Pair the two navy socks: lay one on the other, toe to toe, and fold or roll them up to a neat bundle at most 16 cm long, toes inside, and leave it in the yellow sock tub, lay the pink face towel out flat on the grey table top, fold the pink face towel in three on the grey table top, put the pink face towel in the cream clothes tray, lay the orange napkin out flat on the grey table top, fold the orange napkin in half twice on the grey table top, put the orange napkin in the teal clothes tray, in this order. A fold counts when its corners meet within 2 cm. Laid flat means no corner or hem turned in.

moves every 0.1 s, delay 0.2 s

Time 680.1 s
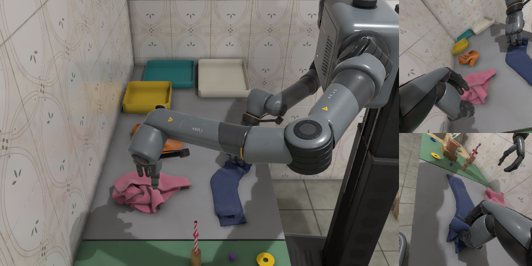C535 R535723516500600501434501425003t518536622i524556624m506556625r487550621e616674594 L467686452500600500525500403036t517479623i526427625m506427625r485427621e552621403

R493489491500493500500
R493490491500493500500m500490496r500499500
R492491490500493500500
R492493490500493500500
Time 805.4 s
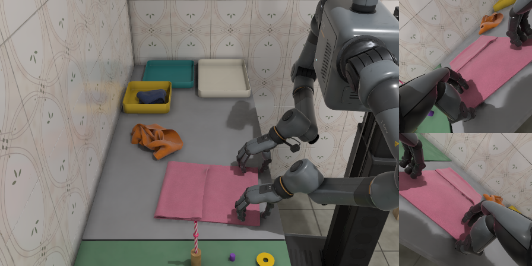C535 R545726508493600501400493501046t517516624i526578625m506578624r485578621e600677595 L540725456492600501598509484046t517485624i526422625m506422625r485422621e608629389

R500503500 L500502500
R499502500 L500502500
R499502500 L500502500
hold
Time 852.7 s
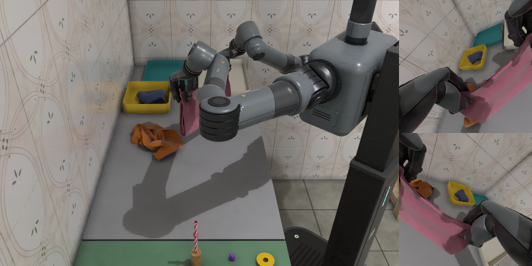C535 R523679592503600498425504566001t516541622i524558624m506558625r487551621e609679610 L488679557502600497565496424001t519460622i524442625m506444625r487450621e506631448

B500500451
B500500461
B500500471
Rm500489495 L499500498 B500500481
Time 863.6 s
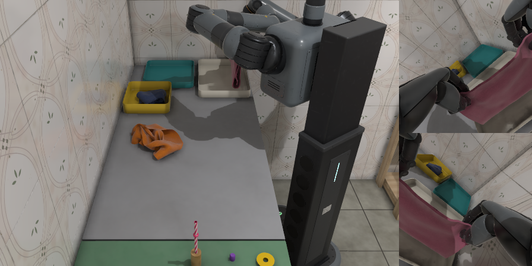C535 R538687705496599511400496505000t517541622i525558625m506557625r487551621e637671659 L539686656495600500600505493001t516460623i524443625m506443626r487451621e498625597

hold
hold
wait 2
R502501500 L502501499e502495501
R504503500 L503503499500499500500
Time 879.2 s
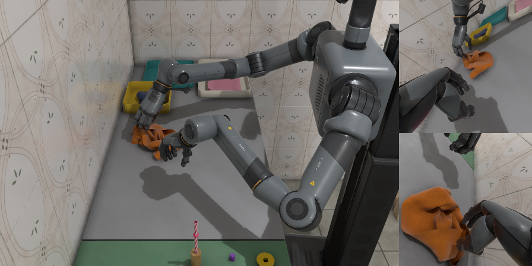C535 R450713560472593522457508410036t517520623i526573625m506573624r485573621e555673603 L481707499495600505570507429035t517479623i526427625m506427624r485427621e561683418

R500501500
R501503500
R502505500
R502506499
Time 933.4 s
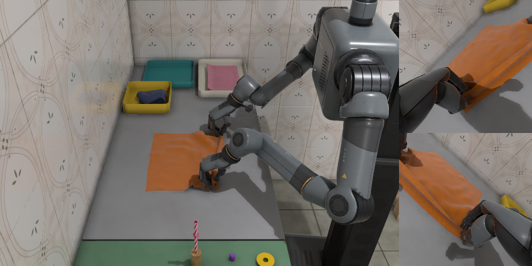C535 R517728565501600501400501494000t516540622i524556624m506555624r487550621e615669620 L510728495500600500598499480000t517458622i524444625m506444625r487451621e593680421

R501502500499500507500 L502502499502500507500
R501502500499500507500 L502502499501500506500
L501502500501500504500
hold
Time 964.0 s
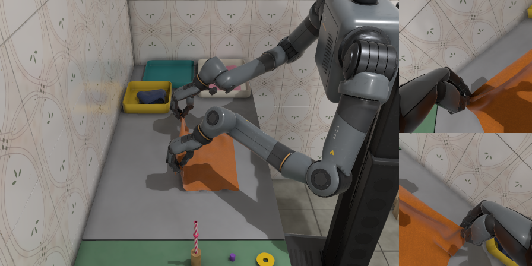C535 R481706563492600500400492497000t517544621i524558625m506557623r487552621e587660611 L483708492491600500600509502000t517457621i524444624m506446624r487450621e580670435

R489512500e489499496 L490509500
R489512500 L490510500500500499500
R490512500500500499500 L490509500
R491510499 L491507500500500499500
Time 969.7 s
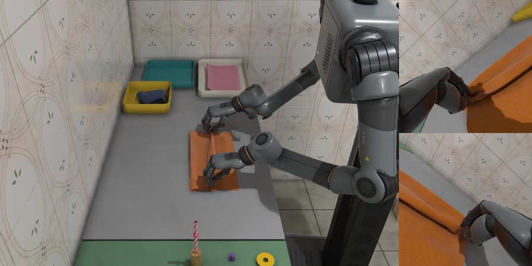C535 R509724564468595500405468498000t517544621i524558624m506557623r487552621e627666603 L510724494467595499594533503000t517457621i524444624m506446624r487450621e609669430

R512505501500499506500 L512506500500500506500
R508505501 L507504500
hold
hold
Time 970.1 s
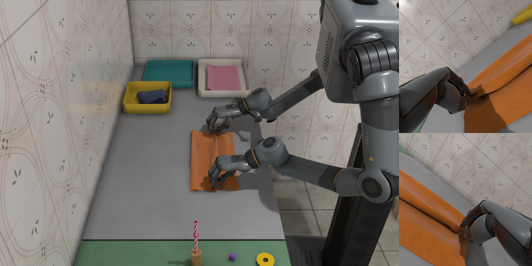C535 R514726564460592500409460497000t517544621i524558624m506557623r487552621e635666596 L515726494460591499591540503000t517457621i524444624m506446624r487450621e612669429

hold
hold
hold
hold
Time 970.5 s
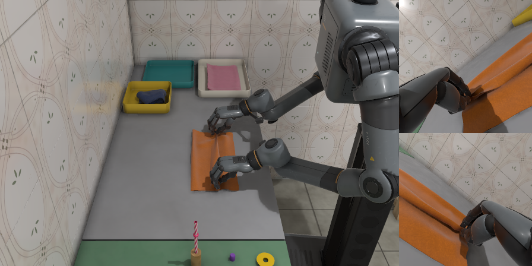C535 R514726564460592500408460497000t517544621i524558624m506557623r487552621e635666595 L515727494460592499591540503000t517457621i524444624m506446624r487450621e612668429

Rt503516493i499488495m500497498r500503500 Lt503485494i499511496m500504498r500497501
Rt501498499i500500498m500505500r499510500 Lt501502500i500499499m500494500r499492500
Rt500483502i501510500m500512501r499515500 Lt500517502i501489500m500486500r498481501
Rt500479502i501512500m500513501r499510500 Lt500520502i501486500m500485500r499486500
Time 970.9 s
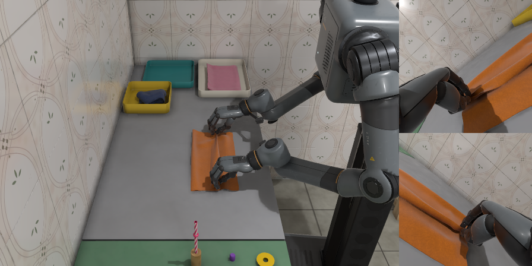C535 R514726564460592500408460497000t517544621i525558624m506558623r487556621e635666596 L515727494460592499592540503000t517457621i524443624m506445624r487447621e612668429

Rt500481502i501512501r499509500 Lt500518502r499492499
Rt500491501i500505501 Lt500509501m500495501r500495499
Rm500501500 Lt500507501i500499501
Lt500507501
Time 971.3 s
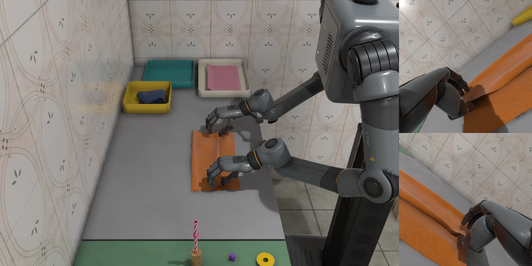C535 R514726564460592500409460497029t517525623i526570625m506571624r485569621e635666596 L515726494460591499591540503026t517473623i526430624m506430624r486433621e612668429

hold
Rt499497500m500499500 Lt499508501
Rt499496500
hold
Rt499496501 Lt499508502
Lt499509502
Rt500496501
R502499500t500495501 L503501500t499509501
R504497499 L506500501
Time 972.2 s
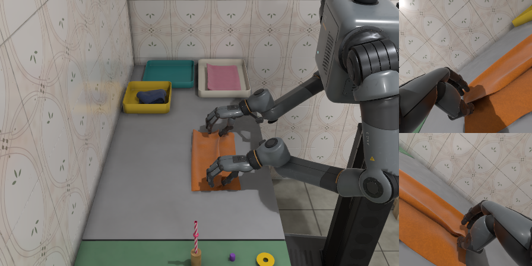C535 R514726564460592500409460497029t517525623i526570625m506570624r485570621e635666596 L515726494459591499591541503028t517475624i526430625m506429625r485430621e612668429

R505494499500501499500 L509497501500500498500t499509501
R507491499500501497500 L510494500500500497500
R506490499500500495500t500502500 L507491500500500496500t500503500
R504489500500500494500t500503499 L504489500500500494500t501495499
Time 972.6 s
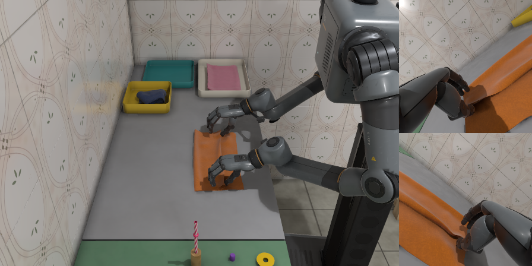C535 R516723564462592500408462498033t517520624i526570625m506570624r485570621e636665598 L518724494462592499592538503037t516483625i526430625m506430625r485430621e615668429

R500489501500500492500 L500488499500500492500t501493499
R497490500500500490500 L496489499500500491500
R492491500501500490500e472494524 L491490500500500490500
R488492500501500490500 L488491501500500490500
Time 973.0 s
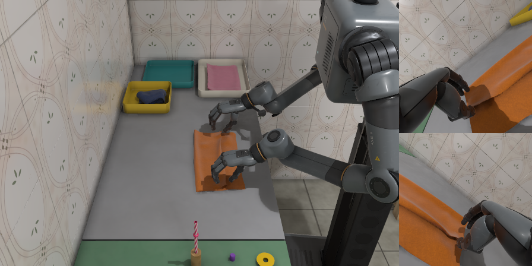C535 R517719564472596500404472498030t517523623i526570625m506570624r485570621e631661608 L519720494472596499596528503032t517478624i526430625m506430625r485430621e615668429

R487493500500500491500 L488493501500500491500
R488495500500500492500 L489495500500500493500
R493497500500500495500 L493497500500500496500
L497499500500500498500
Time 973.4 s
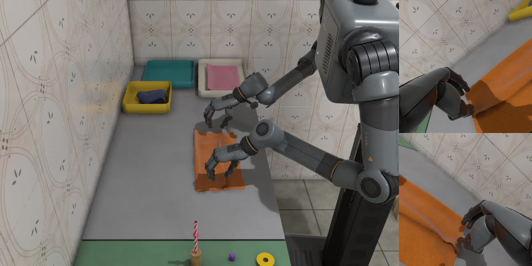C535 R513717564484599501401484498030t517523623i526570625m506570624r485570621e619660614 L515717494484599500599516503031t517477624i526430625m506430625r485430621e609670430

hold
hold
R495500499500500499500t500501500i500497499m500499500r500498500 L497500502t500498500i500504500m500502500r500501500
R489500497t500506500i499493499m500493500r500495500 L494500504500500499500t500492500i499507500m500508500r501507500
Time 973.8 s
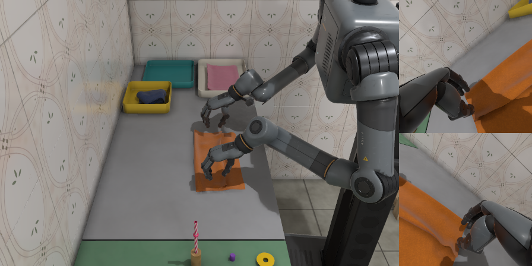C535 R512716564487599501401487498030t517523623i526570625m506570624r485570621e617660614 L513717494487599500599513502031t517477624i526430625m506430625r485430621e608670431

R482500496500499497500t500511500m500490500r500494500 L490501506500500497500t500489500m500511500r501510500
R479501496500499496500m500495500r500494500 L487501506500500496500t500495500i499507500m500506500r500504500
R478502495500500496500t500503500i500497500m500496500r501494500 L486502506500499496500t500495500m500504500r500505500
R480502494500500496500t500502500i500497500m500498500 L488502506500499496500t500495498i500505498m500502499
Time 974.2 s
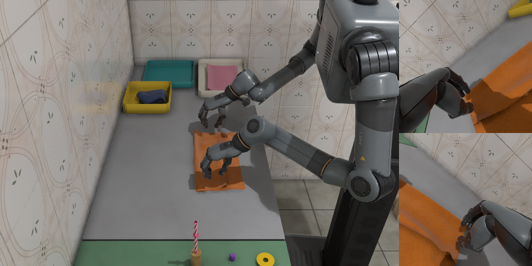C535 R507716563490600501401490497017t517530623i525564624m506562624r486565621e610661613 L510717496489599500599511502015t517469624i525436625m506438625r486437621e603672434

R482503495500499496500i500497500 L490503504500500495500t500498500i500501500m500502500r500502500
R485505496500499496500t500502500i500500499m500499500 L490504504500500496500r500501500
R487506498500500496500t501508498i500497499m500498499 L491505503500500496500i500499500e486500504
R488506499500500496500t500501500i500501501m500499500 L492506502500500496500
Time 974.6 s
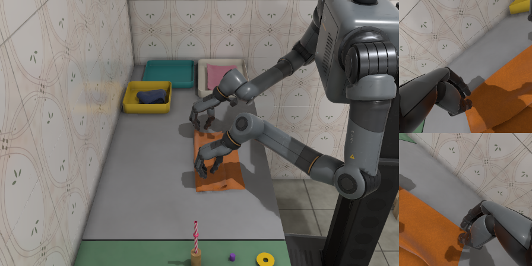C535 R499718560496600501400496497011t517533623i525561624m506560624r486560621e600663611 L505718498496600500600504503008t517465623i525441625m506441625r486440621e597673438

R490510499500500495500t501504498i500498500 L493511500500500495500
R493515499500500495500t501507498i500496499m500498499 L494515499500500495500
R499516499t500498501i500501500m500501500 L497515500
R505513500t500500501i500500501m500499500 L501512500
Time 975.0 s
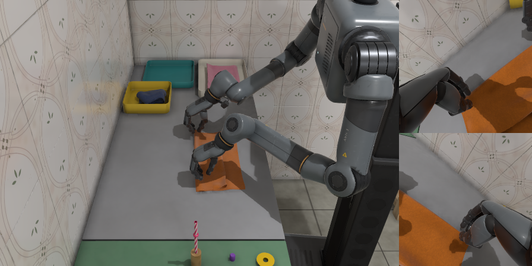C535 R494722560504600501400504496005t517538622i525560624m506559624r486560621e593663608 L502722498503600500600497503009t517467624i525441624m506441625r486440621e592673439

R510509501t499493502i500502501m500502501 L503508500
R511506500500500501500e508500503 L504505500500500501500
R507503500
hold
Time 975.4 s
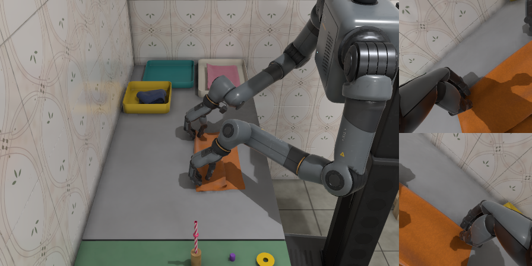C535 R496727560505600501400505496006t517537623i525560624m506559624r486560621e596664608 L502727498504600500600496503009t517467624i525441624m506441625r486440621e593673440

R500500500
L500500500
hold
R500501500 L501501500
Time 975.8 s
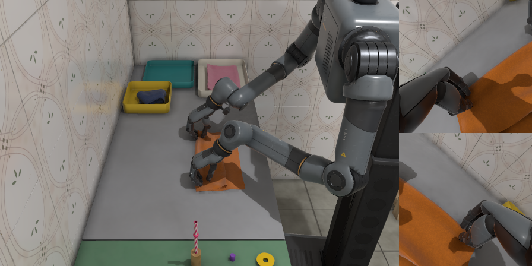C535 R497728560504600501400504496009t517534623i525560624m506560624r486560621e596663608 L503727499504600500600496503009t517467624i525441624m506441625r486440621e593673440

R500502500
R500502500 L500502500
R500502500 L500502500
R501503500 L500502500
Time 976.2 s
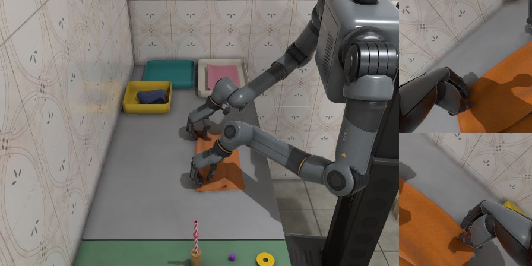C535 R498728560504600501400504496009t517534623i525560624m506560624r486560621e596664608 L503727499504600500600496503009t517467624i525441624m506441625r486440621e593673440

L500503500i500500501m500499500
Ri500500501
Li500499501
hold
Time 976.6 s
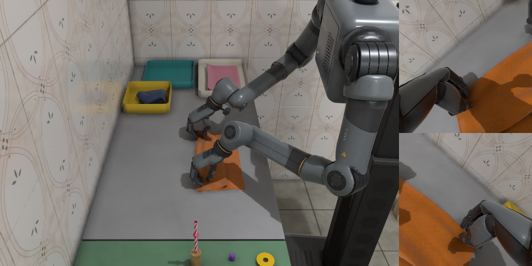C535 R497728560504600501400504496009t517534624i525559625m506560624r486560621e596664608 L503728499503600500600497503009t517467624i525442625m506440625r486440621e593673440

hold
R502501500500500500500 L501503500500500500500i500498500
R503500500
R504499500501501501500 L500503500500500501500
R503498500 L500503500t500499500i500498501
R503499500500500502500 L501503500500500501500
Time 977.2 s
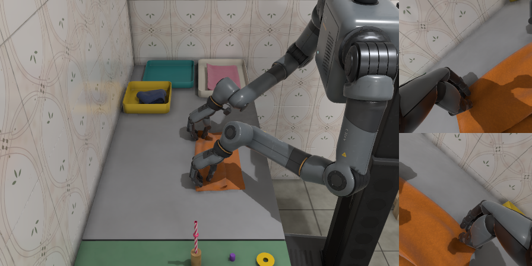C535 R499728560503600501400503497010t517534624i525560625m506560625r486560621e598664608 L503728499502600500600498503009t517467624i525441624m506441624r486440621e594673440

R502501500 L500503499500500502500i500498501
R502503500500500501500 L500503499t500499499
R501504500500500501500 L500503499500500501500i500498500
R501503500
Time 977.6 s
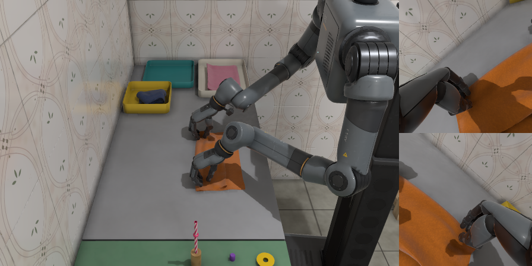C535 R500728560501600501400501497010t517534623i525560625m506560625r486560621e600664608 L503728499500600500600500503009t517466624i525441625m506440625r486440621e595673439

R501503500i500500499 Li500497500
R500503500500500500500 Lt500501501
Li500498501
Li500499500r500502500
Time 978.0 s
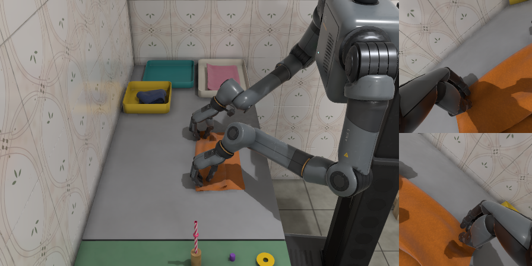C535 R500728560500600501400500497009t517534623i525559624m506560625r486560621e600664608 L503728499499600501600501503009t517465623i525440624m506440624r486440621e595673439

Lt501496499i500503500m500502500r501506500
Li500503499
Lt500497499
Lt500499500i500501500r500502500
R500502500 Lt500501500
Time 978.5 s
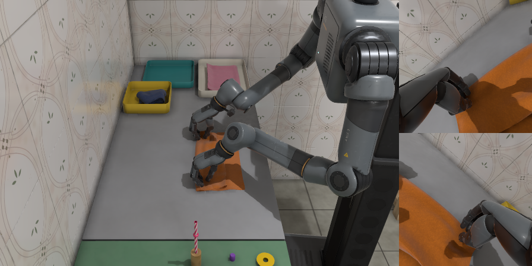C535 R500728560500600501400500497009t517534623i525559624m506560625r486560621e600664608 L503728499499600501600501503005t517463623i525442624m506442624r487445621e595673439

Li500499500
L500503499i500499500r500501500
L500503500
Rt501499501
hold
Rt501497501i500501501m500501500r500501500
R501503500t501491500i501507500m500507500r499507500 L501503500t500502501i500498501m500499501r500498500
R502503500t501487500i501508500m500508500r499508500 L503503500t500506501i500495501m500495501r499492500
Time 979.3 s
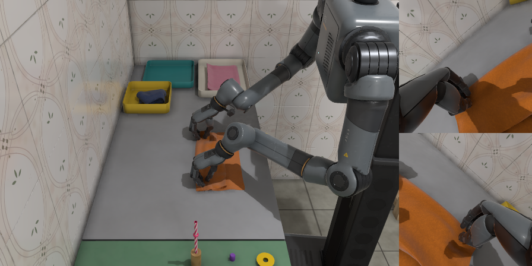C535 R500728560500600501400500497009t517534624i525560624m506560625r486560621e600664608 L503728499499600500600501503005t517464623i525442624m506442624r487447621e595673439

R503502500t500487500 L504503500t500510501i501491501m500491501r499490500
R504502500t500488500 L504503500t500510500i501491500m500491500r499487500
R504503500 L504503500t500510500i501491500m500491500
R504503501 L504503500t500510500i501493500m500493500
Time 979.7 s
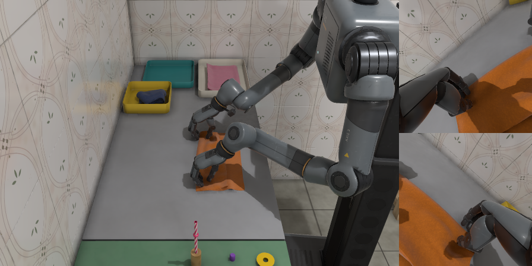C535 R501728560500600501400500497028t517523623i525567624m506568625r486568621e601664608 L504728499499600500600501503014t517468623i525437624m506436624r486437621e596673439

Rt500497501 Lt499511501i501494500m500494500
Rt499498501 L502503499i500495501
Rt499499501 Lt500503501r500502500
Rt499500501 Lt500495500i500501500m500502500r500503500
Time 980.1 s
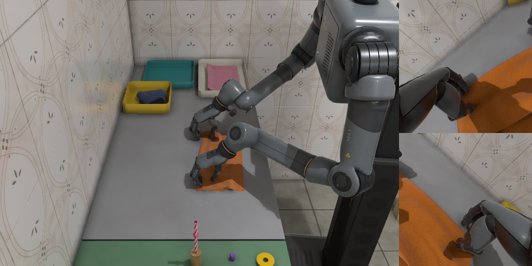C535 R502728560500600501400500497030t518522623i525568624m506568625r486568621e602664609 L505728499499600500600501503028t517474623i526430624m506430624r486432621e596673439

Rt499498501i500503500m500503500r500503500 L500503500t501488498i500505499m500504500
R502503501t499492500i501508500m500508500r499508500 L501503500t500492499i500503500m500503500r500500501
R503503501t499487500i501511500m500511500r499510500 L502503500t500503500i500497500m500496500r499493500
R504503501t499486499m500508500r499508500 L503502500t499516502i501490501m500490501r499490500
